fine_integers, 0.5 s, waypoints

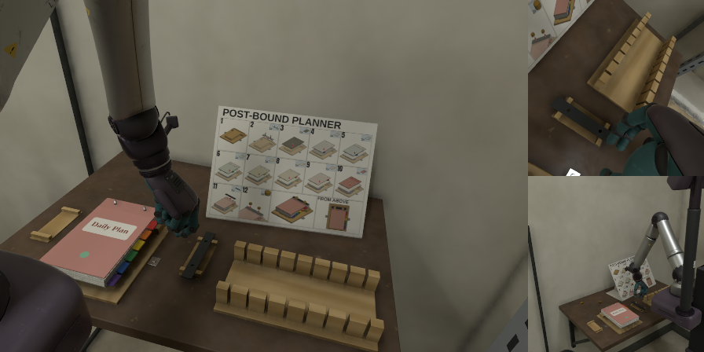R 442 -53 129, 2 32 -95, -10 -94 -32, 29, tips 15 25 124, 24 69 125, 6 69 125, -10 41 64, -22 39 59. Base. Camera -56 -287 592, 84 9 -53, 15 -99 7
44209,-5306,12851,-28130,1451,-109,2902,1497,2500,12428,2355,6887,12542,610,6918,12506,-1003,4110,6409,-2171,3936,5898,0,0,0

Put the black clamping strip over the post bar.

47835,-9665,7618,-31374,1227,-16,3462,1512,2194,12434,2373,7146,12542,611,7187,12515,-1004,4016,6563,-2085,3948,5920,5,-16,-3
